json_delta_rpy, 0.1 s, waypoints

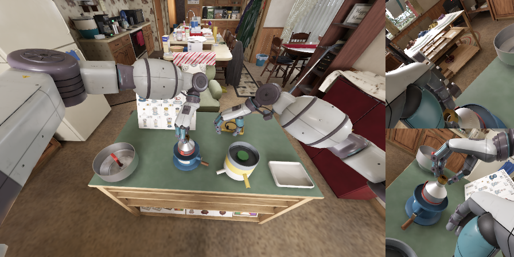R 649 -176 980, 0 0 -100, 26 97 0, 56, tips 21 20 153, 30 96 155, 6 96 154. L 617 42 984, -5 -1 -100, 94 -33 -5, 25, tips 22 -34 153, 30 -77 154, 6 -82 154. Base. Head 0 45. Camera 191 0 1458, 71 0 -71, 0 -100 0

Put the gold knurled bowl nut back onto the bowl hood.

{"right": {"position": {"x": 0.0, "y": 0.6, "z": 0.0}, "middle": {"middle_x": 0.0, "middle_y": 0.2, "middle_z": -0.3}}, "left": {"position": {"x": -1.2, "y": -1.6, "z": -1.0}, "rotation": {"roll": 0.2, "pitch": 0.2, "yaw": -0.1}, "grip": 0.22, "thumb": {"thumb_x": 0.5, "thumb_y": 0.6, "thumb_z": 0.0}, "index": {"index_x": 0.1, "index_y": -1.1, "index_z": 0.0}, "middle": {"middle_x": -0.1, "middle_y": -1.1, "middle_z": 0.0}}, "base": {"forward": -0.3, "left": 0.5, "turn_left": 0.0}}
